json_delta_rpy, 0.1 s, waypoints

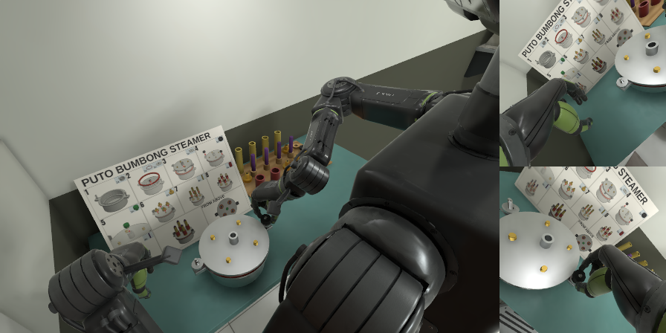R 346 43 928, 1 0 -100, 99 16 0, 12, tips 10 28 125, 18 66 125, 6 44 70, -10 41 62, -21 41 56. L 370 366 971, 0 0 -100, -93 36 0, 36, tips 15 -21 124, 24 -72 125, 7 -72 125, -10 -40 66, -21 -39 60. Base. Camera 11 356 1470, 61 -49 -62, -66 -75 -6

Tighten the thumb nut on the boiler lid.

{"right": {"position": {"x": -0.5, "y": 1.1, "z": 1.5}, "grip": 0.15, "thumb": {"thumb_x": 5.3, "thumb_y": -3.4, "thumb_z": 0.1}, "index": {"index_x": -4.0, "index_y": 4.2, "index_z": -0.2}, "middle": {"middle_x": 0.0, "middle_y": 0.0, "middle_z": 0.1}, "ring": {"ring_x": 0.0, "ring_y": 0.0, "ring_z": 0.1}, "little": {"little_x": 0.4, "little_y": 0.0, "little_z": -0.9}}, "left": {"position": {"x": -0.3, "y": -0.3, "z": 0.1}, "thumb": {"thumb_x": 0.2, "thumb_y": 0.4, "thumb_z": -0.1}, "middle": {"middle_x": 0.0, "middle_y": 0.1, "middle_z": 0.0}, "ring": {"ring_x": 0.0, "ring_y": 0.0, "ring_z": 0.1}, "little": {"little_x": 0.2, "little_y": 0.0, "little_z": 0.1}}, "base": {"forward": 0.4, "left": 0.6, "turn_left": 0.0}}
